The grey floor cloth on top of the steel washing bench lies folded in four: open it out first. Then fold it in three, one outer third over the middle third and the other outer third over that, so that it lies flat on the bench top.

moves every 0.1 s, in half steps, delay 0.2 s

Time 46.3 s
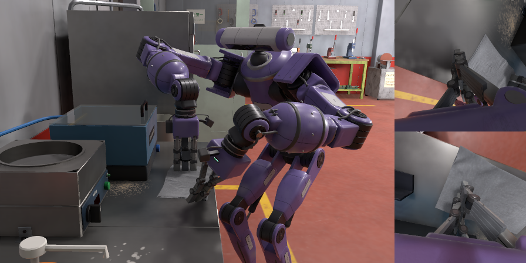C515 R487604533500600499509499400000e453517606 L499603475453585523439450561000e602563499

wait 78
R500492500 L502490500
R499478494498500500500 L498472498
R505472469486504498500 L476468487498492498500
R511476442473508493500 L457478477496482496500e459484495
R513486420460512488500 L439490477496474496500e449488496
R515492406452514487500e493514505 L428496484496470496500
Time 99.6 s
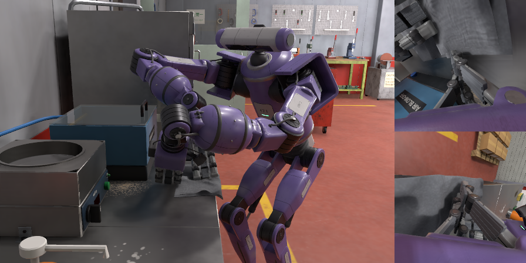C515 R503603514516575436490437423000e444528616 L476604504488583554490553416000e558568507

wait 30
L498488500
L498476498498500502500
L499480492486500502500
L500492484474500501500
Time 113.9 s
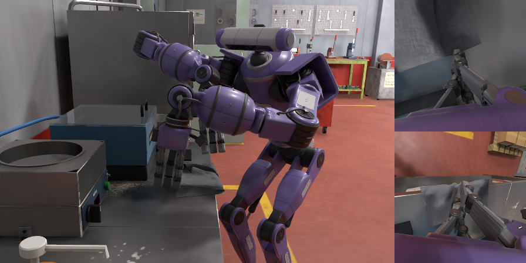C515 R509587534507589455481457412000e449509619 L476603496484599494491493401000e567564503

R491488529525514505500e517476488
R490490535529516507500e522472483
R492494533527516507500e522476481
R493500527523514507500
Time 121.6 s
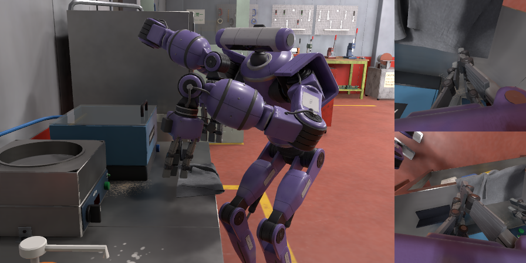C515 R509584552494598483467482407000e454500617 L482595502481598497555508417011e573565501

R503500508 L505510544523418505500e508520503
L503516544523424505500
L499518542519434504500
L496518537514448502500
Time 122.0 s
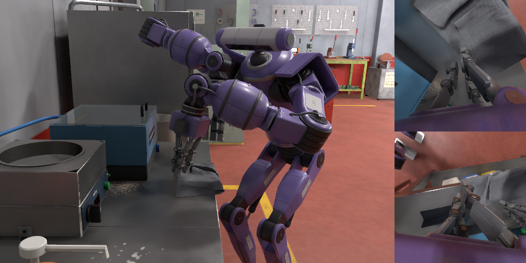C515 R510584554494598483467482407000e454500618 L484597512477597499592521468011e576569502

L496510521508470501500
L499504508
hold
hold
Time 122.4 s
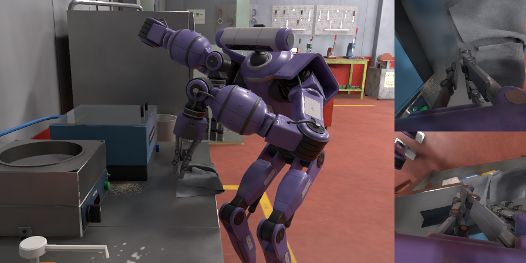C515 R510584554494598483467482407000e454500618 L483600518476597500597524500011e575573503

hold
hold
hold
R502500502
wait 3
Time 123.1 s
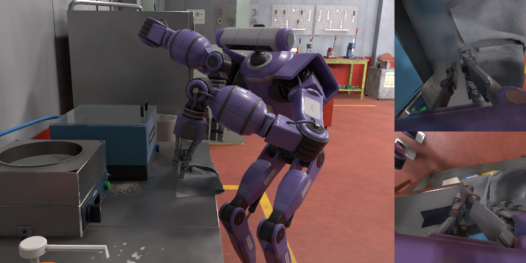C515 R511584554494598483467482407000e454500618 L484600518476597500597524500011e575573503

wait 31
L500508498
L500514496
L500516498
L500514500
hold
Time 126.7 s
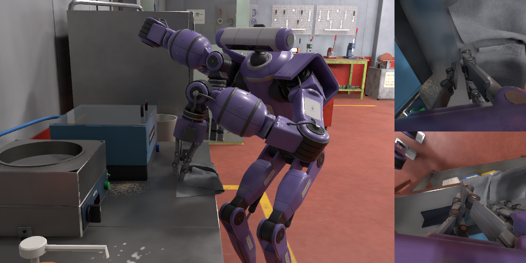C515 R511584554494598483467482407000e454500618 L483602518476597500597524500011e575574503

L500506500
hold
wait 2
L517506492
L534506484500500498500
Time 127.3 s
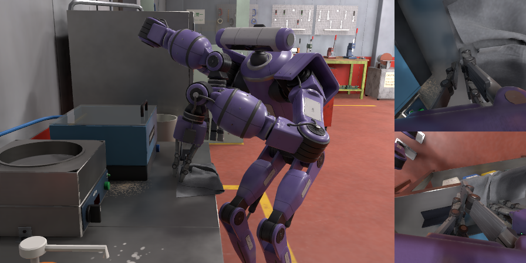C515 R511584554494598483467482407000e454500618 L483603518476597500597524500011e575574503

L544506479
L544506477502500496500
L543506473
L541504467
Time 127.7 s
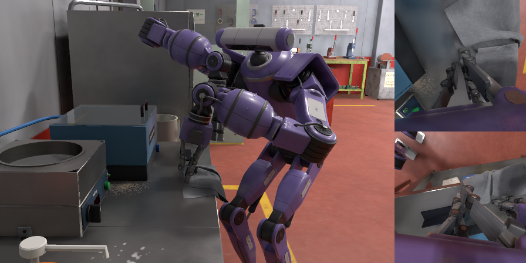C515 R511584554494598483467482407000e454500618 L490603514476597500597524500010e583574502

L540504463500500498500
L538504463500500496500
L528504463
L520504463
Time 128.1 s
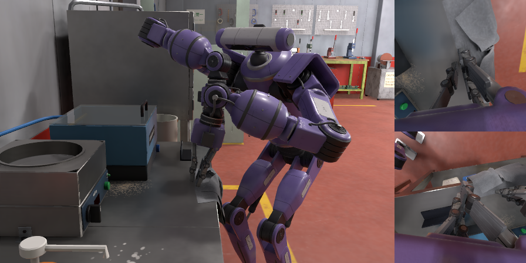C515 R511584554494598483467482407000e454500618 L499603507478598500598522500010e592572501

L516506462
L514506460e518488496
L509506457
L504506451
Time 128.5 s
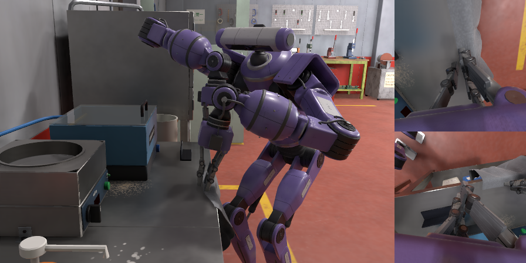C515 R511584554494598483467482407000e454500618 L503603500479598500598521500010e596570500

L500506448
L500506448
L500506450
L500506452
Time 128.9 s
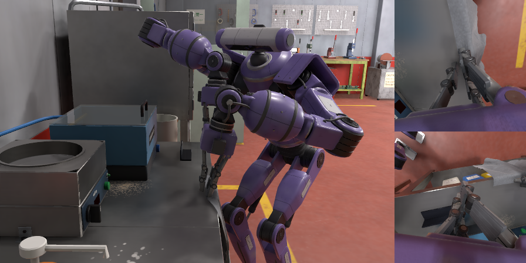C515 R511584554494598483467482407000e454500618 L504603489479598500598521500010e596568499

L500506468
hold
hold
hold
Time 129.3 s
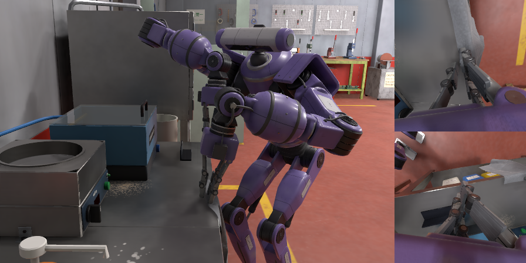C515 R511584554494598483467482407000e454500618 L504603482479598500598521500011e595567499

hold
hold
hold
hold
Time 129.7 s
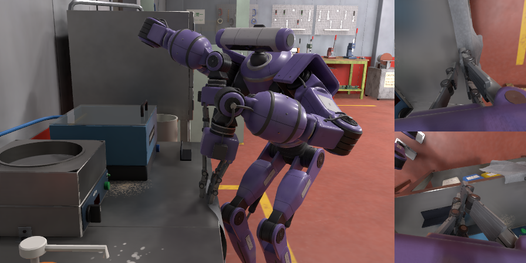C515 R511584554494598483467482407000e454500618 L504603482479598500598521500011e595567499

hold
hold
hold
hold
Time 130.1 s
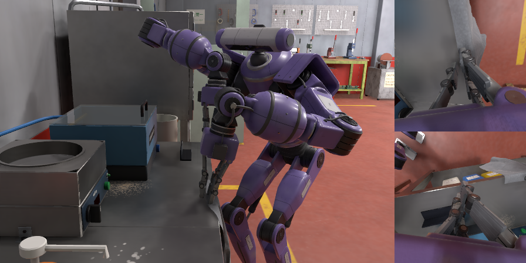C515 R511584554494598483467482407000e454500618 L504603482479598500598521500011e595567499

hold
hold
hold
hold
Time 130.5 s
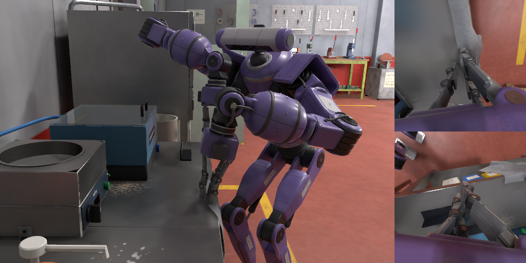C515 R511584554494598483467482407000e454500618 L504603482479598500598521500011e595567499

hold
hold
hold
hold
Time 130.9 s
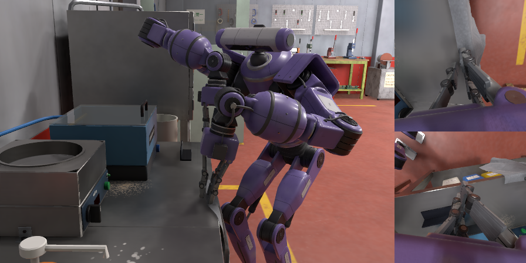C515 R511584554494598483467482407000e454500618 L504603482479598500598521500011e595567499

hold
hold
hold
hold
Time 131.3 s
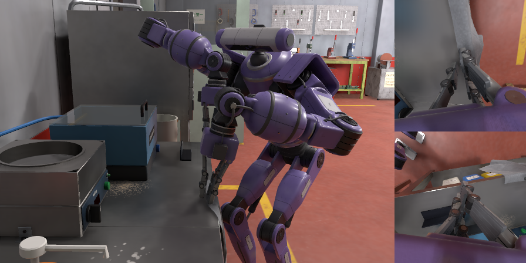C515 R511584554494598483467482407000e454500618 L504603482479598500598521500011e595567499

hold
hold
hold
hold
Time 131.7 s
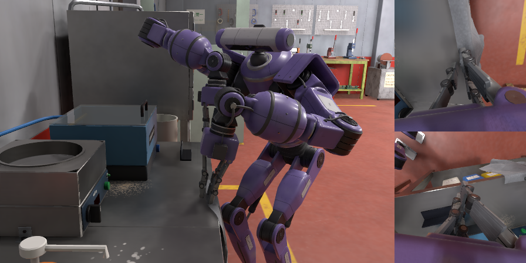C515 R511584554494598483467482407000e454500618 L504603482479598500598521500011e595567499

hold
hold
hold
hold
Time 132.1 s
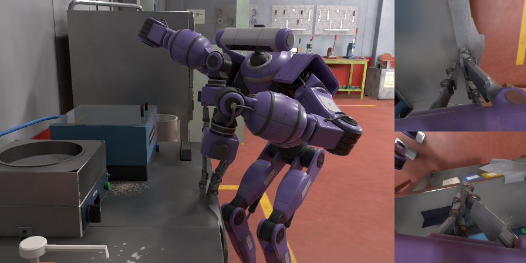C515 R511584554494598483467482407000e454500618 L504603482479598500598521500011e595567499

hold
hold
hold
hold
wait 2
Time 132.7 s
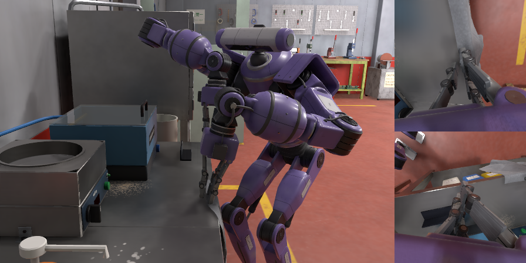C515 R511584554494598483467482407000e454500618 L504603482479598500598521500011e595567499

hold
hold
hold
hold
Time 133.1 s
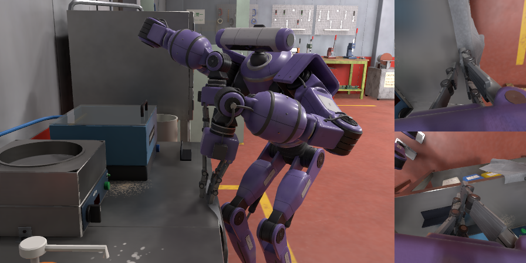C515 R511584554494598483467482407000e454500618 L504603482479598500598521500011e595567499

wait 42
L482506500500500502500
L464506500501500506500
L452506500499500510500
L446506500499500512500
L441506497501500512500
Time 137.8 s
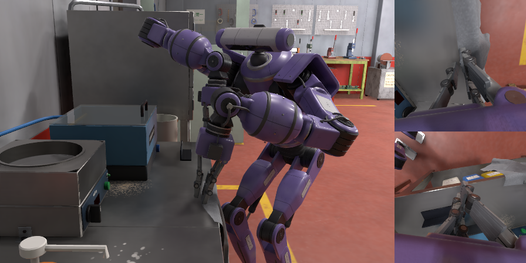C515 R511584554494598483467482407000e454500618 L498602481475597500597525500011e591568500

L435506493499500512500
L430506490500500514500
L430506488500500514500
L430506486500498514500
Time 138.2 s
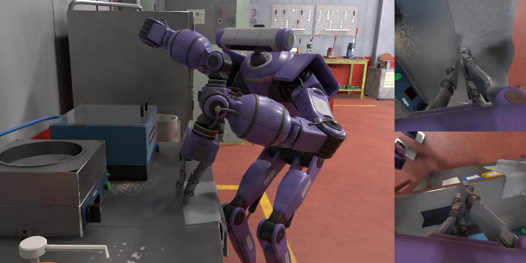C515 R511584554494598483467482407000e454500618 L484602480466594500594534500011e582570501

L430506484500500514500
L428506484500500516500
L428506488500500516500
L433506492500500514500
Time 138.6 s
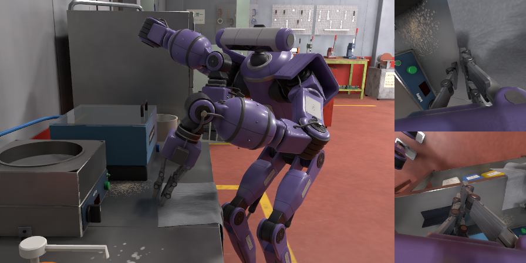C515 R511584554494598483467482407000e454500618 L469602477457590500590543500011e572571503

L435506495500498514500
L439506499499498512500
L444506500499500512500e467498512
L448506500499500512500
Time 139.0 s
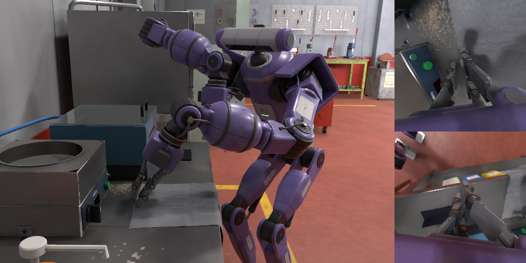C515 R511584554494598483467482407000e454500618 L456602475448586500586552500010e563572506

L456506499499500510500
L474506501
hold
L498506500
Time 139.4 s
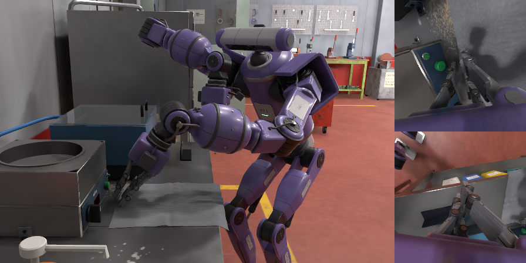C515 R511584554494598483467482407000e454500618 L447602475443582500582557500010e557571508

hold
hold
hold
hold
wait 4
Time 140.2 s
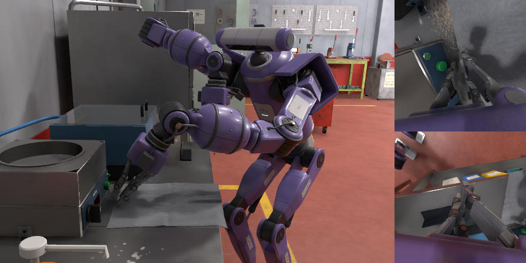C515 R511584554494598483467482407000e454500618 L447602475443582500582557500010e557571508

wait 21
R504502496500506500510 L498484500
R507504493500512502500 L502464498500502500505
R509506491502514504500 L513462490492512499500
R511506489502516504515 L528476481484524498509
R510508485500518504500 L535482476478532499500
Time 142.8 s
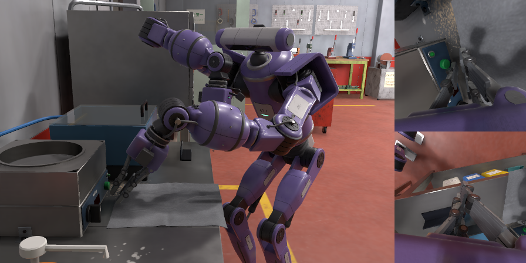C515 R511585553492598484462482409000e456499615 L447597475443582500582557498011e558568507

R508508481500520504508e523490471 L539484473476538499504
R508508481500520504500 L543484473471542497500
R509508477498522504504 L545484473470544497504
R511510473498522504500 L549488474468548498500
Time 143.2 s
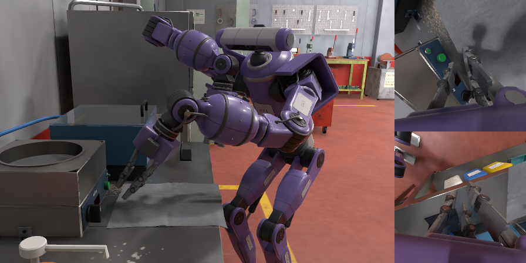C515 R513586550487598487450482415020e461498608 L455593470444583500578553468024e564566504

R509510471498524504505 L551490474468552498504
R507510469499526506500 L553490474465554496500
R506510465499526506504 L554488476463556496503
R508510463497524506500 L556492477463558496500
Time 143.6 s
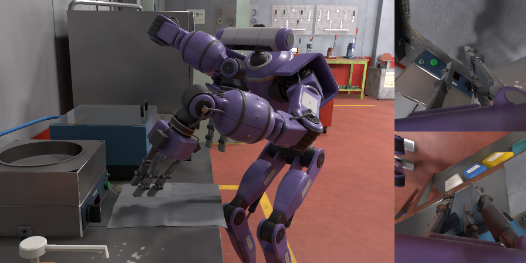C515 R515588544482598489436480426030e467498600 L466591464446584500560539430033e572564501

R506510463497524506505 L558496477463560496504
R506510461497526506500e540502465 L556496477463562496500e545484491
R505512457497526506505 L556498479461564496504
R505510457495526507500 L556500481461564496500
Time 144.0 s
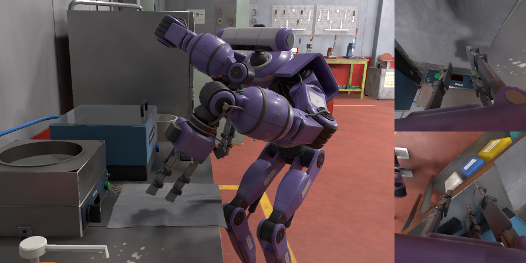C515 R517591536475596491424475440039e475499592 L478589459448585500522513403040e582561499

R503510455495526507504 L556504483463564496504
R501510456495526507500 L555504486465562496500
R501512454495524507503 L553506488465562496504
R501510454493522509500 L551508488465562496500
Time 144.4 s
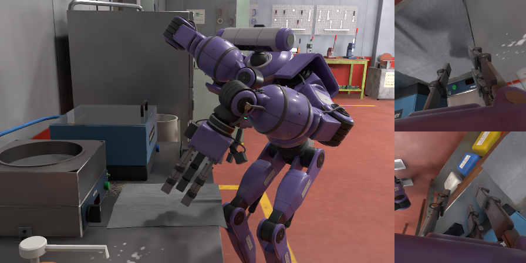C515 R518593526469595494415470457049e483502584 L491589455450586500475485404049e592560498

R501510454493522509500 L549510490468560498500
R499508454493522507500 L547512493468558498500
R497508454493522507500 L546512495470556497500
R497508456493520507500 L542514497471552497500
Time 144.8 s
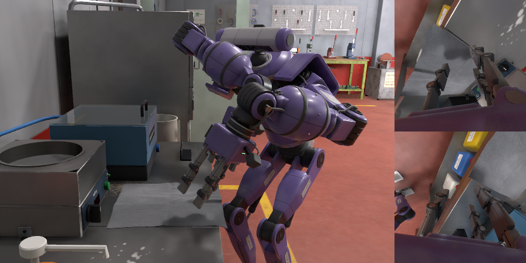C515 R518595516463593497411463474052e492506577 L502591453452587500436464432053e601560498

R497508458495518507500 L540514497473550497500
R497508458495516507500 L536516502477546497500
R497506460493514507500 L531518505479542496500e531494505
R496506462494512505500 L527518505482536498500
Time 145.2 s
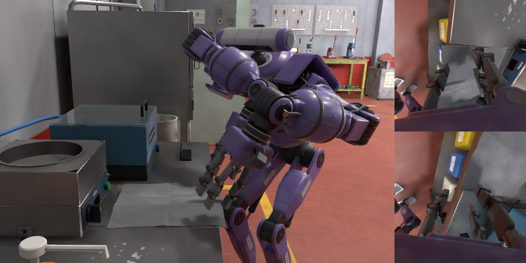C515 R517597506458591499410458489052e500512572 L511594452453588500416455470053e608560499

R496504466494510505500 L523516505484530498500
R498504480496506502500 L512510503490518499500
hold
hold
